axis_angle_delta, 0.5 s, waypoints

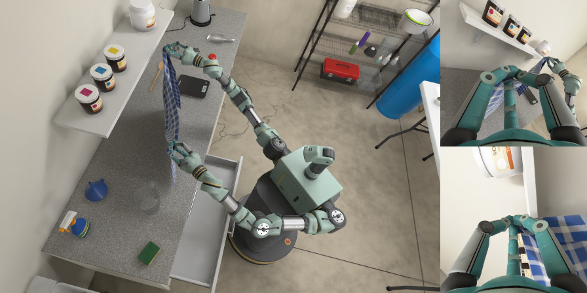R 309 -882 1393, 57 -82 7, 58 34 -74, 0, tips 0 -6 147, 6 2 146, -8 4 147. L 537 -381 1359, 19 -98 1, -44 -8 89, 3, tips 0 7 146, 9 5 145, 6 -8 145. Camera 765 154 2348, -34 -38 -86, -84 53 10

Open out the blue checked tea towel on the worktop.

right position: -0.5 -1.9 -1.6; rotation: 0.55 -0.07 -0.83 3.3; gripper: 4.0; thumb: 0.0 2.9 -2.1; index: -3.3 -1.7 -3.1; middle: 3.5 -2.0 -3.2
left position: 0.1 -0.6 0.7; rotation: 0.09 -0.79 0.61 1.1; gripper: 4.3; thumb: 0.0 -2.8 -2.0; index: -3.6 1.1 -3.0; middle: 2.5 2.7 -3.2
